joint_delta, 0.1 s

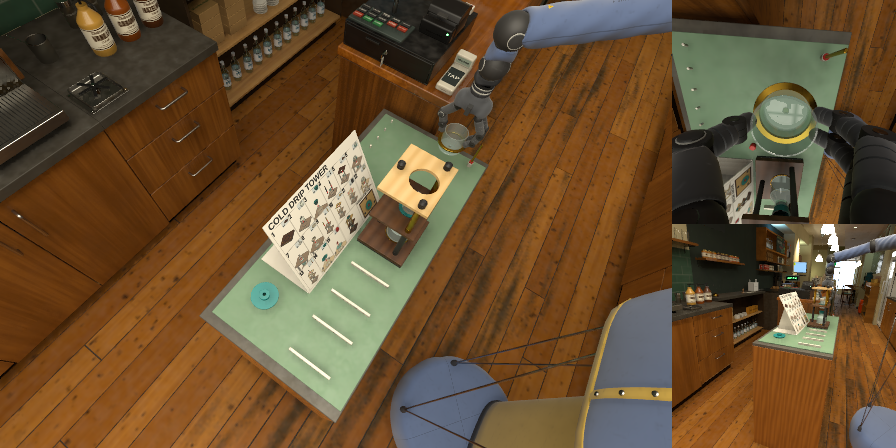R joints 102 71 -119 103 -71 -1 -59, 654 -583 1056, 1 0 -100, -100 0 -1, 71, tips 0 -48 176, 15 46 175, -15 45 175. Torso joints 927. Base. Camera 583 354 1910, 21 -43 -88, -83 -56 8

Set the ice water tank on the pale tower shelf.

R537507524512440522506485t500516498i500489499m500490499 B500500500
